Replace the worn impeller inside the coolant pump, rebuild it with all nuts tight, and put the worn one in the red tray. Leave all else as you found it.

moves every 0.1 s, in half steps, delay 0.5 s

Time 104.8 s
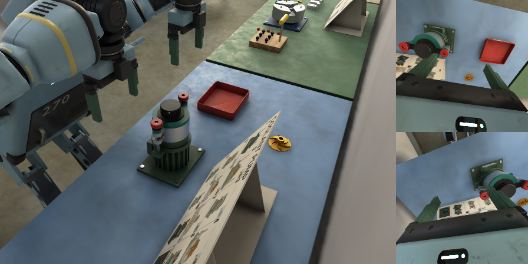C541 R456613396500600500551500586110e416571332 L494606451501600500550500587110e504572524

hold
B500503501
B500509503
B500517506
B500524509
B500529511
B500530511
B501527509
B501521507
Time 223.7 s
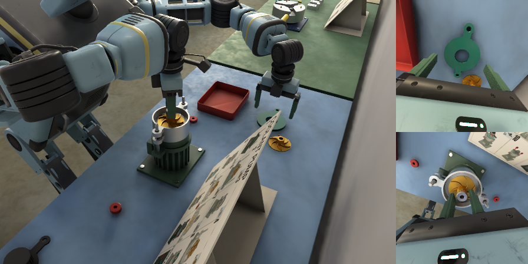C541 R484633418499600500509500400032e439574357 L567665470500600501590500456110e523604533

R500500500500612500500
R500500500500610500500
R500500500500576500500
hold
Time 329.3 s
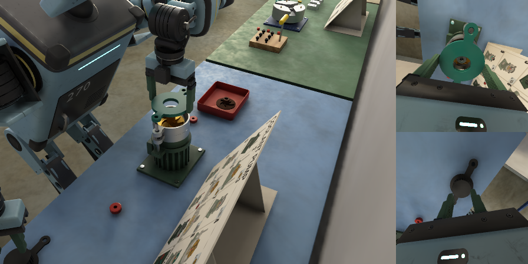C541 R407663335500600500403500477039e331617342 L485627419500600500590500456099e512577491

R500524500e498502502 L500512500
L500506500
hold
hold
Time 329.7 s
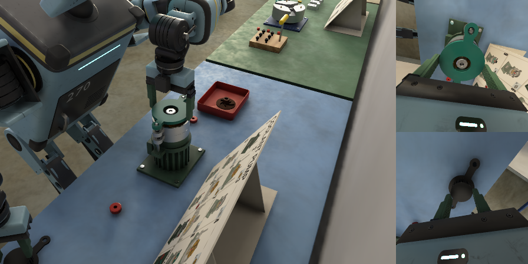C541 R407670335499600500403499477056e331616342 L485632419500600500590500456099e513580491

R500500500500500500460 L500502500500500500511
R500500500500500500460
R500500500500500500460
R500500500500500500490
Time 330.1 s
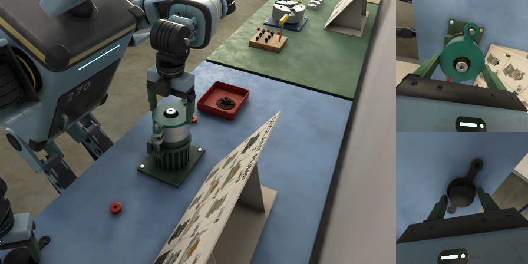C541 R407674335500600500403500476070e331617342 L485634419500600500590500456099e514581491

R500498500500500500490 L500498500
R500484500500500500490 L500482500
R502464502 L500464502
R511440510 L504448513500496500500e493470515
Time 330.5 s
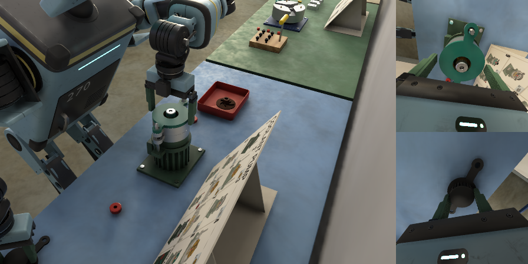C541 R407674335500600500403500476052e331617343 L485635419500600500590500456110e514581491

R519424521 L510442528500490500500
R533418536500500500500 L519458558500482500500
R543420548 L526486587502474500500
R550422555 L530510600502468500500e520500601
R550422555 L530522598500466500500e515508602
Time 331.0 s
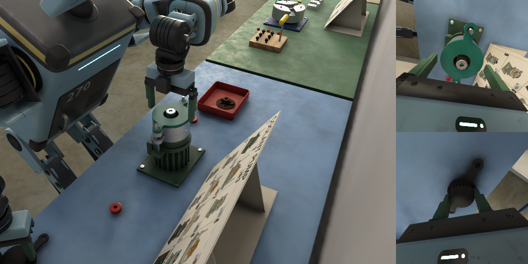C541 R407669335500600500403500476052e332617342 L485630420500600500590500456110e513578493

R548422555 L526542587500464500500e513518595
R548422555 L521562579502464500500
R550424555 L518578564502466500500
R553430558e586434484 L515588553502468500500
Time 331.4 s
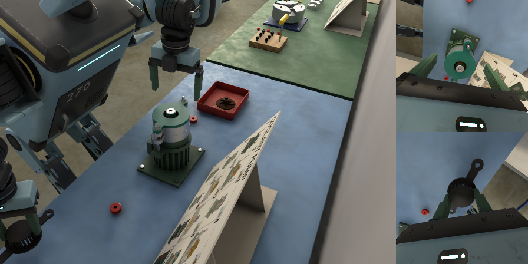C541 R414654342500600500403500476052e338613337 L489623431500600500595500468110e515576504

R559440562 L514592547502468500500
R562450569 L513592545500470500500
R565466574 L512584540500472500500e502538539
R570480577 L508572536500476500500
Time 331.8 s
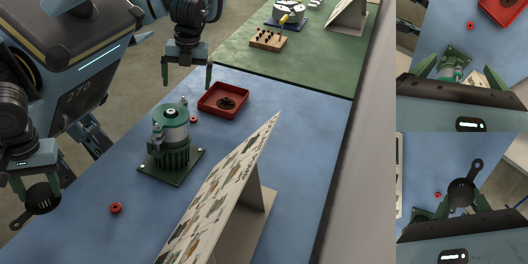C541 R425635355500600499403500476052e359600328 L495634452500600500600500497110e519582527

R570492577e600448523 L506550525500482500500
R572500579e598452531 L504532515500490500500
R572502579e599460537 L503514507500496500500
R570502577e598468543
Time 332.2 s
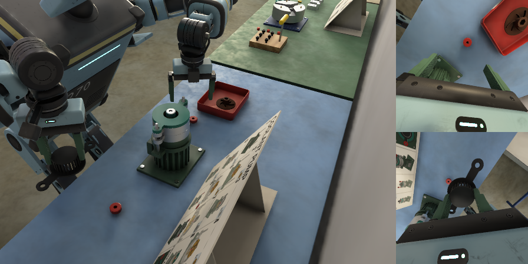C541 R436624367500600499403500476052e375589327 L498651461500600500598500518110e520590534

R570504577e593472548 L500500500
R572506577
R572506579
R570506577
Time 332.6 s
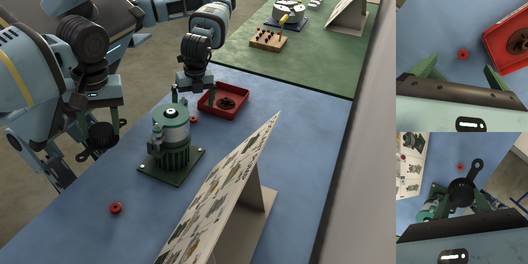C541 R452621383500600500403499476052e397577331 L500663467500600500595500531110e520595540

R565506570
R557504560
R541502543
R526502527
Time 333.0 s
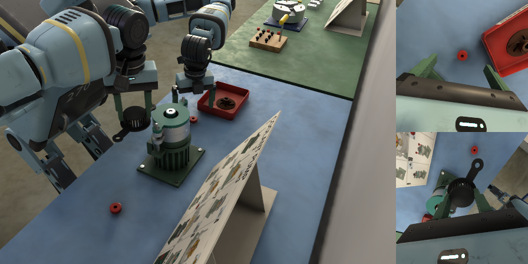C541 R469622402499600500403499476052e423570345 L500663467500600500595500532110e520595540

hold
R502500502
hold
hold
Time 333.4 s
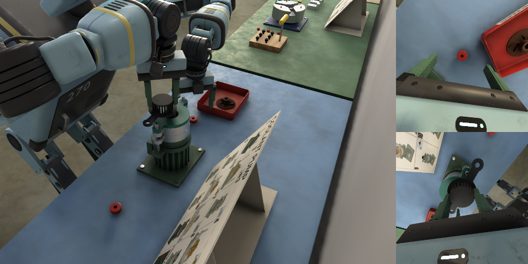C541 R483623416499600500403499476052e437569357 L500663467500600500595500532110e520595540

hold
hold
hold
R500510500500502500500 L500516500500500500460
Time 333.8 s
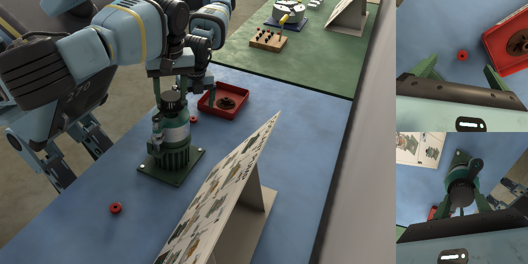C541 R485623419500600500403500477052e438570358 L500663467500600500595500531110e520595540

R500522500 L500532502500500500460
R500530500 L500546502500500500460
R500528500 L500550502500500500460
R500522500 L500540500500500500466
R500516500 L500524500
L500510500
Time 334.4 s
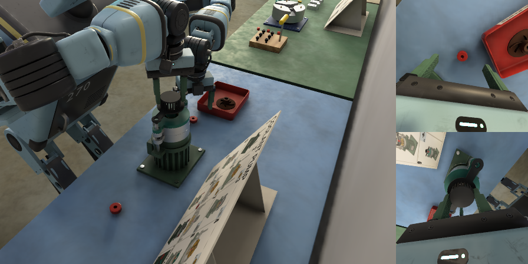C541 R485624419500600500403500477052e438570358 L500666467500600500595500532097e520596540

R500504500
L500500500
L500500500
R500504500500500500518 L500500500500500500460
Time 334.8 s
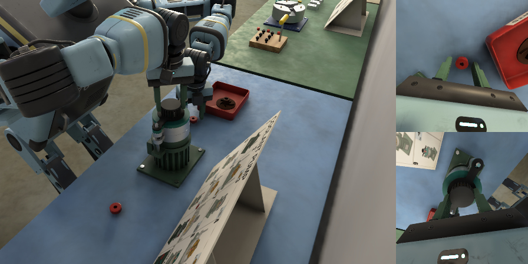C541 R485630419500600500403500477052e439572358 L500675467500600500595500532041e521601539

L500500500500500500460
L500500500500500500463
hold
R500496500 L500498500
R500482500e493486503 L500484500
R498466498 L500466498
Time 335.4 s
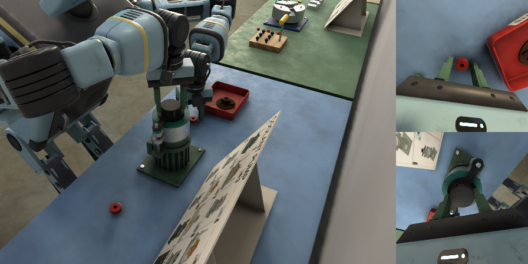C541 R485630419500600500403500477065e439573357 L500676467500600500595500532030e521602539

R487454482500494500500 L501442496498496500500e495466503
R472454461500488500500 L499424494500490500500e491452503
R456470438500480500500 L496410485500482500500
R442490419500474500500 L495404479502476500500
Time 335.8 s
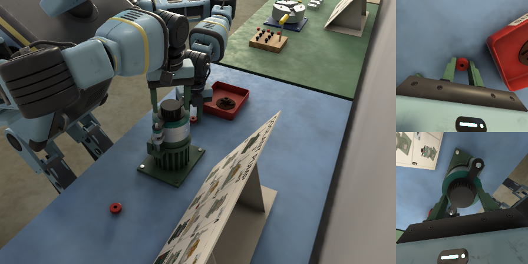C541 R485630419500600500403500477070e439572358 L500675467500600500595500532028e521602539

R438496411500472500500 L498402475502472500500
R438502411500470500500e418526434 L496404475502472500500
R439508413500470500500e413530439 L496402477500472500500
R439518415500468502500e414538445 L496402475500472500500
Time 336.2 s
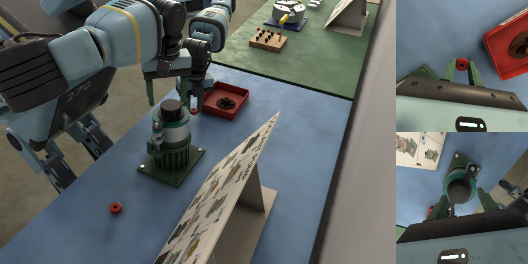C541 R482622415500600500404500473070e434569355 L500664467500600499594500535028e520595540

R446540422500466502500e421548452 L495406471500470500500
R454562434500466500500 L492412460500468500500
R467584452500466500500 L489438441500468500500
R479598468498468502500 L485466422500470500500e486460423
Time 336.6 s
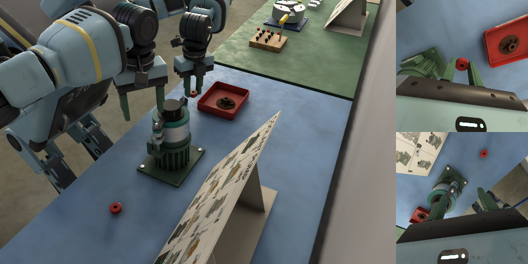C541 R469620397501600500411501454070e418574340 L499643462500600500585500552028e518585536

R487604478498470502500 L485488418500474500500
R489604480500472500500 L486498427500478500500
R488596484500474500500e481540491 L488504447500484500500
R490582488500478500500 L493504468500486500500
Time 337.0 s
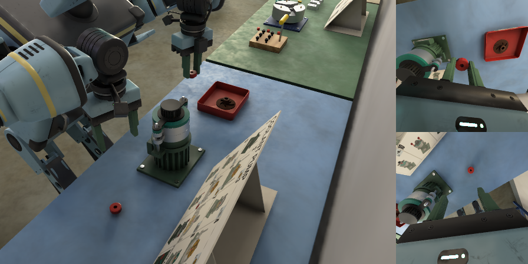C541 R456631379501600501427501431070e398587328 L497620454500600499569500572028e515571527

R493558493500484498500 L498502486498460500500
R497536495500490498500 L501500496500430500500e498498498
R498516498 L498500500500418500500
L500500500500416500500e500500502
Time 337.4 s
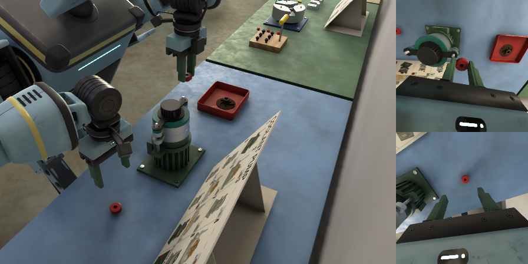C541 R453650375500600500443500418070e394596326 L494618439500600500556500583028e512567514

R500500500 L500500500500414500500e502502502
L500500500500414500500
L500500500500414500500
L500500502502420500500
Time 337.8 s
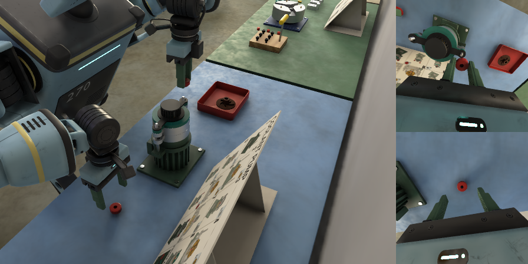C541 R451664373500600501454501411070e392602325 L493618435500600500521500598028e511566510

L500500500500450500500
L500500500500482500500
L500500500500496500500
hold
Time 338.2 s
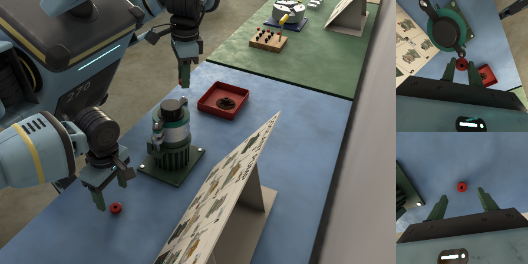C541 R451665373500600500454501411070e392602325 L493618435500600499459501591028e510564510

hold
hold
hold
R500500500500454500472 L500512500
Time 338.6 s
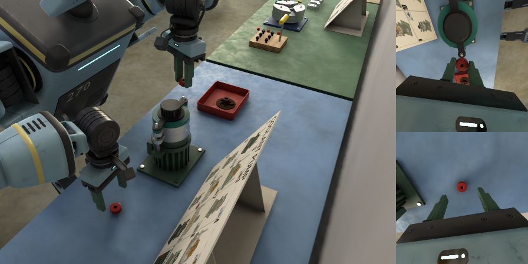C541 R451665373500600500454501411070e392602325 L493618435500600500433501574028e509563510

R500500500498410500500 L498524500
R500500498498394500500e502498500 L498530498502500502500e503506494
R502500500500394500500 L498532498
R500500500500392500500 L498532498
R500500500500392502500e498498498 L498528500
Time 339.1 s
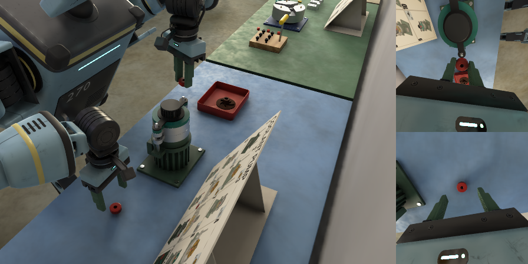C541 R451665373500600500457501410070e392602325 L493618435500600500433501574028e509563510

R500500500500392500500 L500520500
R500500500500392500500 L500514500
R500502500498392500500e502500500 L500510500
R500500500498392500500
